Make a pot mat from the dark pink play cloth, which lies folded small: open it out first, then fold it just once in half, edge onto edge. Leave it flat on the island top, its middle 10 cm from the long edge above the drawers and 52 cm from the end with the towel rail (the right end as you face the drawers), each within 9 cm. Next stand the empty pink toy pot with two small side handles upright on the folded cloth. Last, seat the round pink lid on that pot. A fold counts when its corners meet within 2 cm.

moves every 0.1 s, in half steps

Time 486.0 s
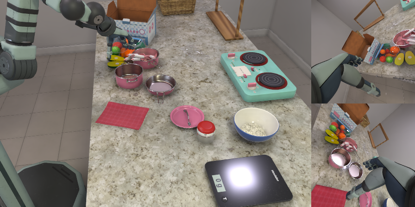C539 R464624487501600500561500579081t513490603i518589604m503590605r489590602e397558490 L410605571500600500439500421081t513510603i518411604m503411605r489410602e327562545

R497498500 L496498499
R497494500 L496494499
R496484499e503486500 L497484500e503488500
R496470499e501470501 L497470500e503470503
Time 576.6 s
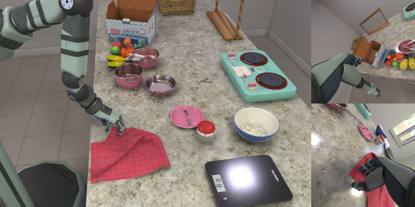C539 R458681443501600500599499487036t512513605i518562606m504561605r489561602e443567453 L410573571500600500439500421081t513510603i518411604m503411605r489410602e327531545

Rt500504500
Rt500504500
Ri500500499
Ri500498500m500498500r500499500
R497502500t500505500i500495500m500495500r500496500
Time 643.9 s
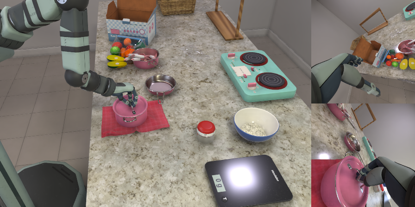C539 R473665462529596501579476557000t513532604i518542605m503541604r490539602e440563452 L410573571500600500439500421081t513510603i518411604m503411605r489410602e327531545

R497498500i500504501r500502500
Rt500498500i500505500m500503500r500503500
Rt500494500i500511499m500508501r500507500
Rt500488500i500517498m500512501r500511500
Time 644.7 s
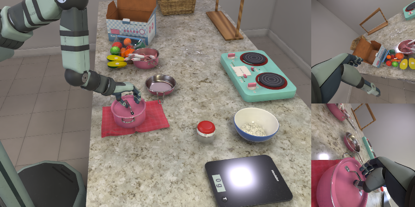C539 R474664462529596501579476557031t512517603i518561605m503559605r490558602e440563453 L410573571500600500439500421081t513510603i518411604m503411605r489410602e327531545

Rt501488500
hold
Rt501493501
hold
Rt501495502
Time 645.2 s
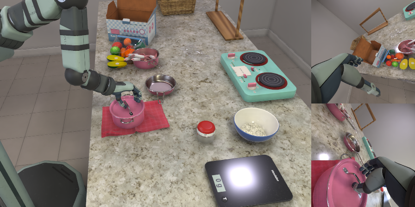C539 R474664462529596501579476557036t512512604i518561605m503560606r490561602e440562453 L410573571500600500439500421081t513510603i518411604m503411605r489410602e327531545

hold
Rt502496502
Rt502496501
Rt502496501
hold
Rt501496501
R496504499t501496500
R496502499
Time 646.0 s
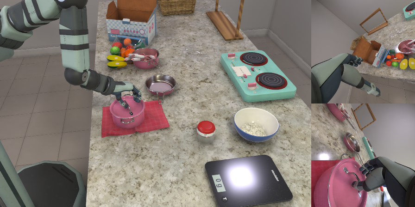C539 R473664462529596500579476557033t512515605i518561605m503560606r490561602e440562453 L410573571500600500439500421081t513510603i518411604m503411605r489410602e327531545

R496500499
R497496497t502496500
R499490499t501498500
R497476497t501500500
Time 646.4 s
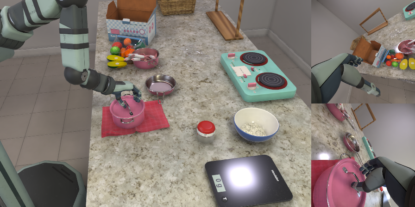C539 R473663462529596500579476557036t514512605i518561605m503560606r490561602e440561454 L410573571500600500439500421081t513510603i518411604m503411605r489410602e327531545

R496462496500500500500t499504500
R500454483499500504500t499505500
R504450467500500508500t499505500
R510450445500500514500
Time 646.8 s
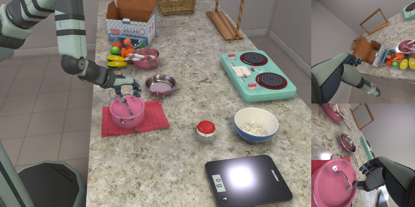C539 R474653457525597500580480557031t513517605i518561605m503560606r490561602e437555459 L410573571500600500439500421081t513510603i518411604m503411605r489410602e327531545

R514452426500502517500
R515454414500502520500
R515456411500502523500
R514460418500504523500
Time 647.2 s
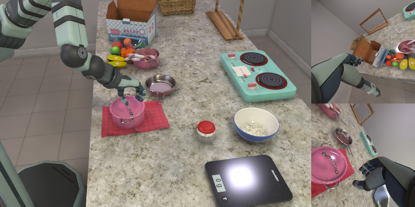C539 R477645442512599500582490556030t513517605i518561605m503560606r490561602e435551458 L410573571500600500439500421081t513510603i518411604m503411605r489410602e327531545

R512464428500504520500
R508472446500502514500
R503480463500502508500
R500490480
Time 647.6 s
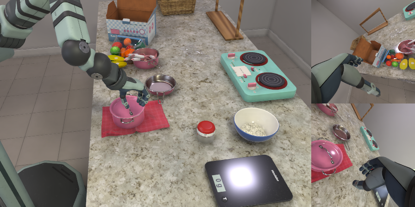C539 R480639430500600500584500554030t513518605i518561605m503560606r490561602e434552453 L410573571500600500439500421081t513510603i518411604m503411605r489410602e327531545

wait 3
R497498500
hold
R499498499
hold
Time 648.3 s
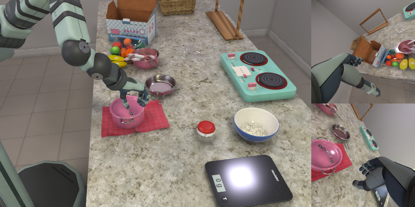C539 R480639429500600500584500554030t513518605i518561605m503560606r490561602e434552453 L410573571500600500439500421081t513510603i518411604m503411605r489410602e327531545

hold
hold
hold
R497498500
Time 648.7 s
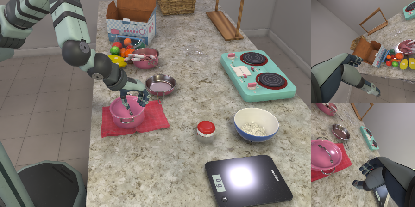C539 R480639429500600500584500554030t513518605i518561605m503560606r490561602e434552453 L410573571500600500439500421081t513510603i518411604m503411605r489410602e327531545

hold
hold
